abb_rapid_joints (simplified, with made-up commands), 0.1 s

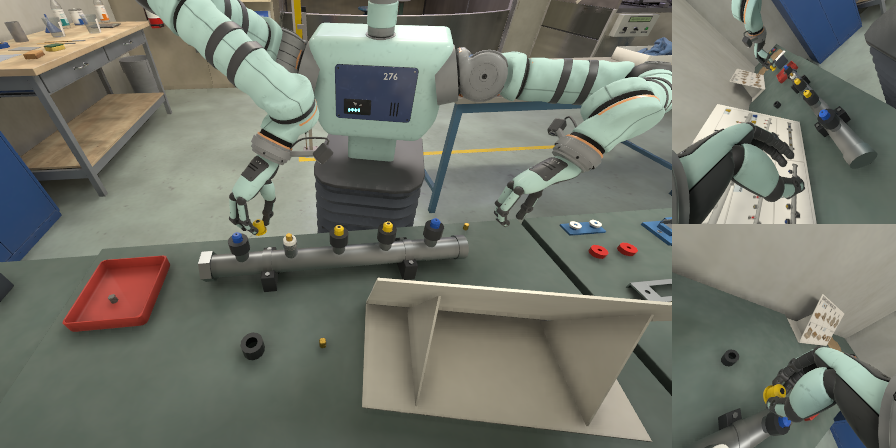R joints 126 53 -115 117 -130 90 -81, 493 -157 187, 1 0 -100, 79 -61 1, 12, tips 13 27 104, 20 52 105, 5 51 105. L joints 25 91 -9 124 127 -70 -3, 396 278 190, 0 0 -100, -50 87 0, 25, tips 13 -21 105, 20 -58 106, 6 -58 106. Torso joints 235. Base. Camera 860 45 528, -75 -13 -65, -18 98 0
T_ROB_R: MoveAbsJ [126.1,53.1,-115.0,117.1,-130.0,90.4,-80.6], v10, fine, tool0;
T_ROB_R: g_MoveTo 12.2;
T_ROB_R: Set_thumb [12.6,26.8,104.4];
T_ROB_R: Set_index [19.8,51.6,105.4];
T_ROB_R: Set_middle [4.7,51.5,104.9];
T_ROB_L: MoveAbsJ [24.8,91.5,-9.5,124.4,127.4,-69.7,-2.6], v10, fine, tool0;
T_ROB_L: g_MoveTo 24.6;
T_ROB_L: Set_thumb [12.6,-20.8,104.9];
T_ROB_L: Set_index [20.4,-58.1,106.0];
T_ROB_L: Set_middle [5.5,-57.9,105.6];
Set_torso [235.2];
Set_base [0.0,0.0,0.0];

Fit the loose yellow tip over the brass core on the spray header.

T_ROB_R: MoveAbsJ [126.7,49.8,-113.3,123.2,-130.3,94.0,-73.6], v300, fine, tool0;
T_ROB_R: g_MoveTo 0.0;
T_ROB_R: Set_thumb [13.7,35.2,101.9];
T_ROB_R: Set_index [19.0,46.2,103.3];
T_ROB_R: Set_middle [5.1,47.9,103.4];
T_ROB_L: MoveAbsJ [24.9,91.5,-9.5,124.4,127.3,-69.7,-2.6], v10, fine, tool0;
T_ROB_L: g_MoveTo 24.4;
T_ROB_L: Set_thumb [12.7,-20.6,105.0];
Set_base [0.1,-0.1,0.0];
